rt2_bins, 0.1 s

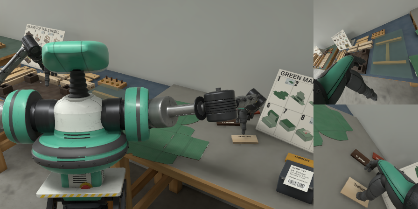R 303 -646 861, 1 0 -100, 100 -4 1, 75, tips 15 2 124, 24 92 125, 6 92 125, -10 41 65, -22 40 57. L 438 217 1051, 0 0 -100, -100 0 0, 96, tips 15 12 123, 21 -106 124, 4 -106 125, -13 -107 122, -28 -104 102. Base. Camera -888 -276 1629, 88 1 -48, 0 -100 -2

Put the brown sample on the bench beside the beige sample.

0 146 133 132 128 128 127 49 128 127 128 128 129 128 128 128 128 128 127 129 128 128 128 128 128 128 128 128 128 0 128 128 128 128 128 128 128 128 128 128 128 128 128 128 128 128 128 128
